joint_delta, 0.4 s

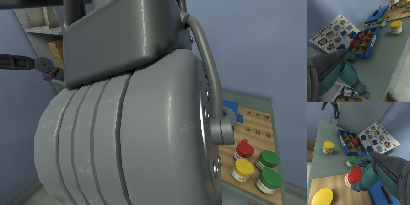R joints -49 12 16 124 51 -53 -55, 232 -298 157, 0 0 -100, 82 58 0, 47, tips 15 15 124, 24 78 125, 7 77 125, -10 42 56. L joints -27 48 -20 111 45 -32 -23, 303 247 114, 0 0 -100, -71 71 0, 96, tips 15 12 123, 21 -106 124, 4 -106 125, -13 -107 122. Torso joints 610. Base. Camera -242 -350 532, 77 23 -59, 26 -97 -5

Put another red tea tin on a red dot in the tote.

R592520374493360490631485t501514498i499492499m500492498r500500501 L501499499499501500499500 B500500500
